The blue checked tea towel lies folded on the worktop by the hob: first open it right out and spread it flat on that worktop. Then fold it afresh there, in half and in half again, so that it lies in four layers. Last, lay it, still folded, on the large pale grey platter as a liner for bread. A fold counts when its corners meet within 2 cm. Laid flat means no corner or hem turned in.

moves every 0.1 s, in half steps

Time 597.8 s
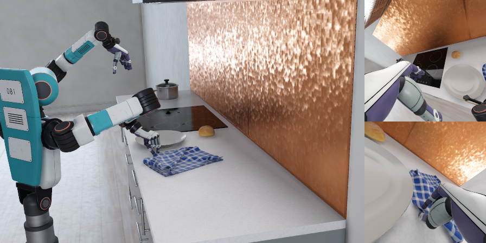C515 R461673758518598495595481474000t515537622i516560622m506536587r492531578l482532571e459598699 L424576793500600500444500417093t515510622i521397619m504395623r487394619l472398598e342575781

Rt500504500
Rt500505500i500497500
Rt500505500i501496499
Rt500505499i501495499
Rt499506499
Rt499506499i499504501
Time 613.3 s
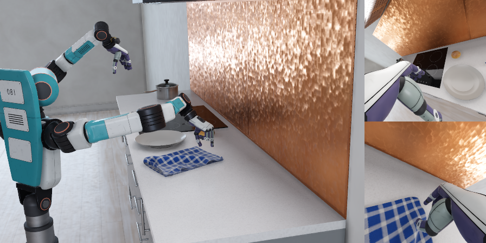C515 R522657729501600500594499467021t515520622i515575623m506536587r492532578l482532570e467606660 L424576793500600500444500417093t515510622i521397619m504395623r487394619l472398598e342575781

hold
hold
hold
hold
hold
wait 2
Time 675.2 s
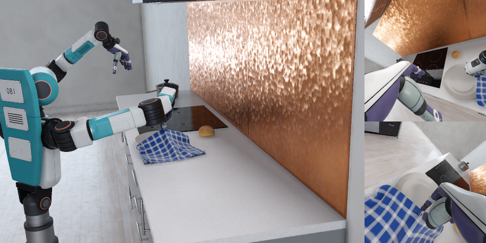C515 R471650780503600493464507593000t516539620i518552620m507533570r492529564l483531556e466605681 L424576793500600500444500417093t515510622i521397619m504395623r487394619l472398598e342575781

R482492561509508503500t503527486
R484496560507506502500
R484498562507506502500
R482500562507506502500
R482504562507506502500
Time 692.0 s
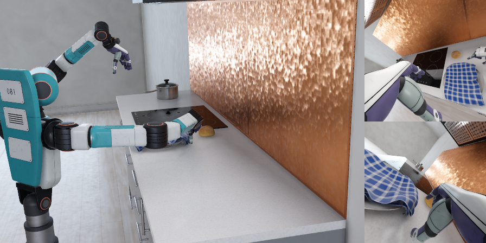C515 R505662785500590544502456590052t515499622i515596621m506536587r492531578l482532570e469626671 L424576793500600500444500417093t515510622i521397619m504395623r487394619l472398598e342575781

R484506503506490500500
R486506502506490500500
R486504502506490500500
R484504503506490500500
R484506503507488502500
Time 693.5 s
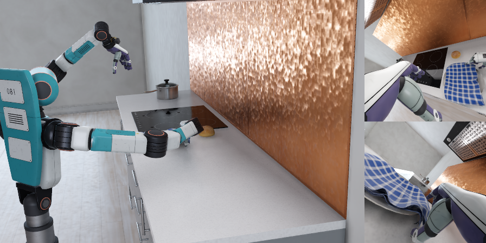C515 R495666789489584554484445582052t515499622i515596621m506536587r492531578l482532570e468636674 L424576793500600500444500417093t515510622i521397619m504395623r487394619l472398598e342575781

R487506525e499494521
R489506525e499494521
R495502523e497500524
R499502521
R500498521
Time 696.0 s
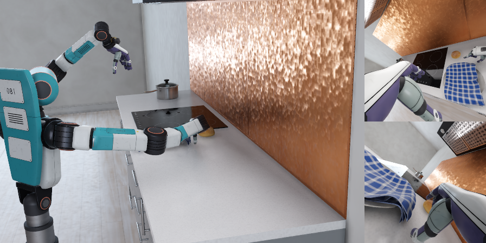C515 R509664793496584554493446584052t515499622i515596621m506536587r492531578l482532570e467636683 L424576793500600500444500417093t515510622i521397619m504395623r487394619l472398598e342575781

R490492461
R491494473
hold
hold
hold
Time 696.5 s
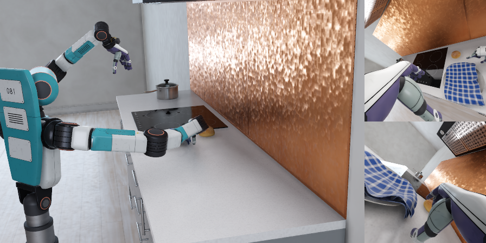C515 R507663787496584554494446584052t515499622i515596621m506536587r492531578l482532570e468635675 L424576793500600500444500417093t515510622i521397619m504395623r487394619l472398598e342575781

R507496489487506506500
R515492481476510512500
R520488477473512515500e502454506
R518490477471514516500
R520490477471514514500
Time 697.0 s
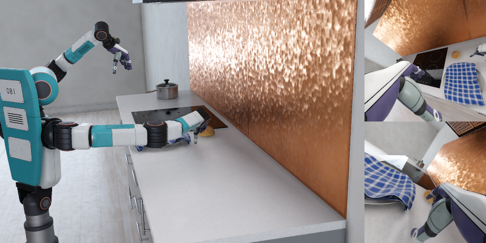C515 R512661781490593535508466594052t515499622i515596621m506536587r492531578l482532570e468627677 L424576793500600500444500417093t515510622i521397619m504395623r487394619l472398598e342574781

R519492475473514513500
R519490475473514515500
R516490478475512512500
R509494489483506507500
hold
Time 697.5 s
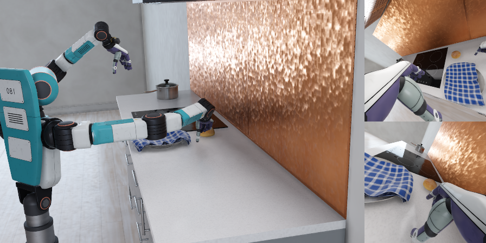C515 R515660776482597517520486597052t515499622i515596621m506536587r492531578l482532570e468621683 L424576793500600500444500417093t515510622i521397619m504395623r487394619l472398598e342574781

hold
R499498498
R494496502499500498500t500502500i500498500
R472484517496500495500t500505500i500495501
R446470534493500492500t500508500i500492501
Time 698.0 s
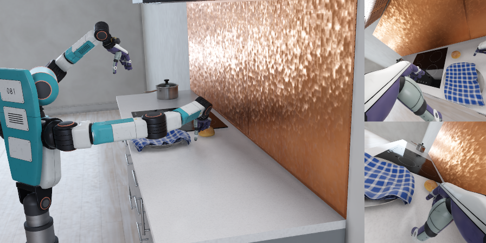C515 R511658778485598515520488597047t515502622i515592621m506536587r492531578l482532570e468619682 L425576793500600500444500417093t515510622i521397619m504395623r487394619l472398598e342575781

R432464543492500490500t500510500i500494501
R430470544492500488500t500510500i500493501e495462504
R427482541492498490500t500508500i500492501
R423492540494498494500t500500501i500491501m500500499
R421504540496498495500t500506500i501483500m500499497r500500497l501500498
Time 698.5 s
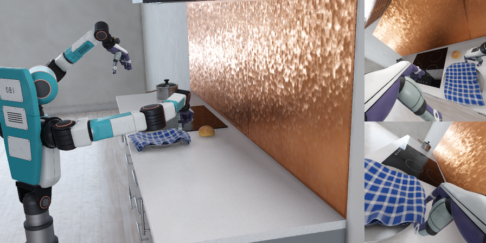C515 R492653790493599508518493598030t515512623i515579623m506536587r492531578l482532570e467612684 L424576793500600500444500417093t515510622i521397619m504395623r487394619l472398598e342574782

R419508543496498495500t500496500i500499500m500501500r500500499l500501500e495484523
R416510540496498495500t500499500m500501501e490480528
R414510540496498495500t500501500r500500501l500500502e490484533
R416510540496498495500e487484538
R420514539496498495500e484484543
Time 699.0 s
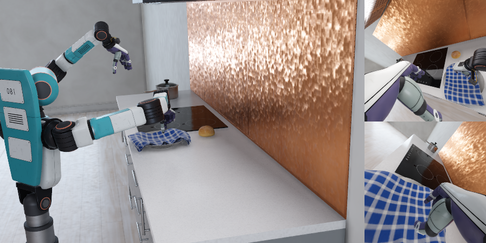C515 R469657801498600504516496599028t515515622i515580623m506537587r492531578l482532571e464607692 L424576793500600500444500417093t515510622i521397619m504395623r487394619l472398598e342575781

R431518533496498495500
R445522526497498497500
R469532514
R489540504
R498544501
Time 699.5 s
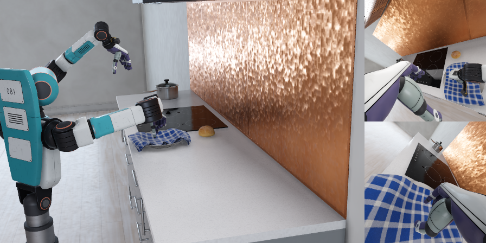C515 R459664806500600503515497599028t515515622i515580623m506537587r492531578l482532571e462608699 L424576793500600500444500417093t515510622i521397619m504395623r487394619l472398598e342575781

R499542498
R500526500
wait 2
R499498498
hold
R500500500
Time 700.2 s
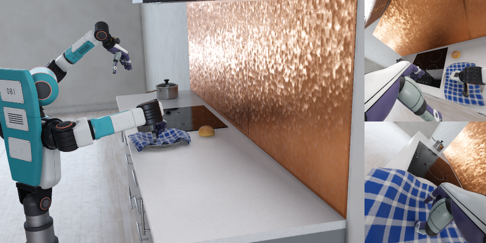C515 R460670806500600503515497599028t515515622i515580623m506537587r492531578l482532571e462611699 L424576793500600500444500417093t515510622i521397619m504395623r487394619l472398598e342575781

R500502500
hold
hold
R499500498
R497502499
R498502501
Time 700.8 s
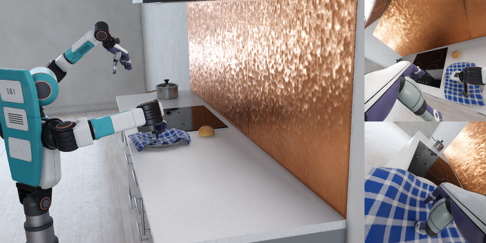C515 R459671806500600503515497599028t515515622i515580623m506537587r492531578l482532571e462611699 L424576793500600500444500417093t515510622i521397619m504395623r487394619l472398598e342575781

R496502501499500498500
R495500504
R493500504
R491500505
R489502506
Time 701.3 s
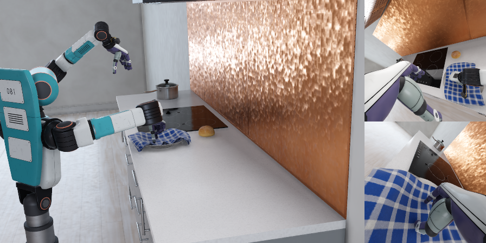C515 R458671807501600502515498599028t515515622i515580623m506537587r492531578l482532571e462611701 L424576793500600500444500417093t515510622i521397619m504395623r487394619l472398598e342575781

R487502506
R488502508
R488502508
R490502508
R493502504t501501499
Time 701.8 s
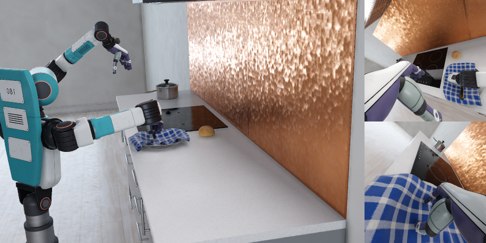C515 R455672809501600502515498599028t514515622i515580623m506537587r492531578l482532571e461611703 L424576793500600500444500417093t515510622i521397619m504395623r487394619l472398598e342575781

hold
hold
hold
Rt501505500i500495500m500499498r500500498l501500499
Rt501510499i501491500m500498496r500499496l501499497
R500486500t501511498i501489499m500498496l502499496
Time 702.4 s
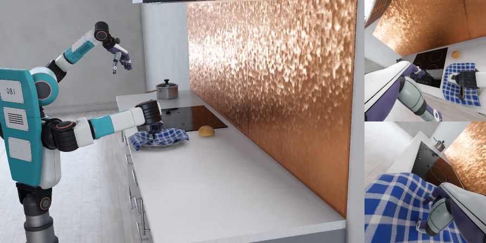C515 R455672809501600502515498599017t515522621i516573623m506535584r492531576l482531569e460611704 L424576793500600500444500417093t515510622i521397619m504395623r487394619l472398598e342575781

R500466500t501509499m500498496r500499496l502499496
R499440498t499493501i499507500m500501503r499501502l500501502
R501424496t499493502i499507501m500501503l500501502e497464490
R517430482503498501500t499491501i499509500
R536448463506494500500t500492501i500508500m500501502r500500501l500501502
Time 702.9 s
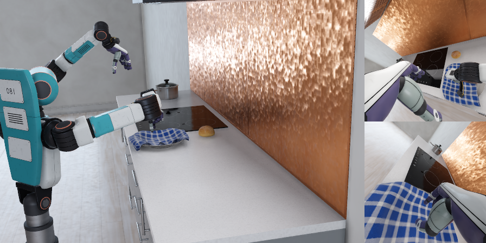C515 R457656807501600504514496599024t515518622i515578623m506535586r491531578l482532568e461605700 L424576794500600500444500417093t515510622i521397619m504395623r487394619l472398598e342574781

R553468443508490499500t500491500i500509499
R564476431508488499500i500506500l500501502
R570484425511486501500t500496500e524518419
R573488426511486501500l500500501
R571490427511486501500
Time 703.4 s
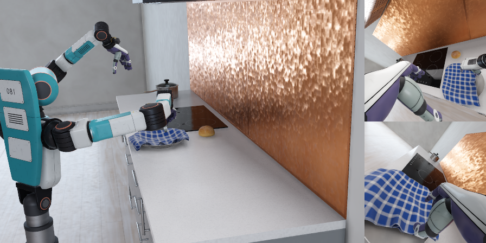C515 R474651790500599512503488599036t515510622i515585623m506536587r491531579l482532570e467609678 L424576793500600500444500417093t515510622i521397619m504395623r487394619l472398598e342575781

R568492425509486501500
R567498421509484501500
R566502420509484501500e502520436
R565504416509484501500
R566504418508484499500
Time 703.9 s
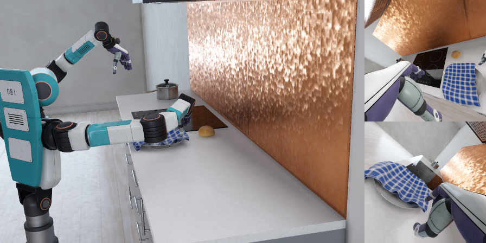C515 R492651768497598522489478597036t515510622i515585623m506536587r491531579l482532570e469616660 L424576793500600500444500417093t515510622i521397619m504395623r487394619l472398598e342575781

R564508418509484501500
R565508420509484501500
R545504443506488500500
R518502477
R501500497
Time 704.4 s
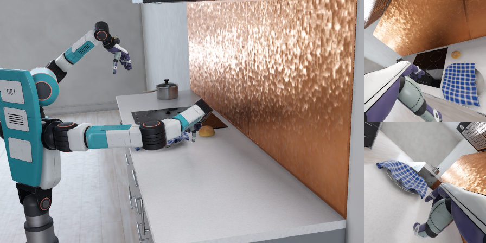C515 R505652752494596528478472593036t515510622i515585623m506536587r491531579l482532570e468621653 L424576793500600500444500417093t515510622i521397619m504395623r487394619l472398598e342575781

hold
hold
hold
hold
hold
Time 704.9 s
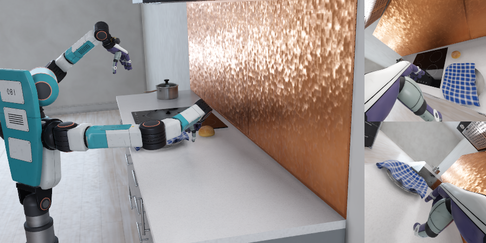C515 R505652752494596527478472594036t515510622i515585623m506536587r491531579l482532570e468621654 L424576793500600500444500417093t515510622i521397619m504395623r487394619l472398598e342575781

hold
hold
hold
hold
hold
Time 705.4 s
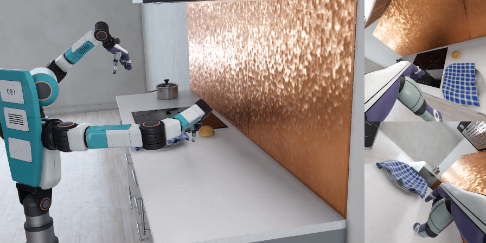C515 R505652752494596527478472594036t515510622i515585623m506536587r491531579l482532570e468621654 L424576793500600500444500417093t515510622i521397619m504395623r487394619l472398598e342575781

done
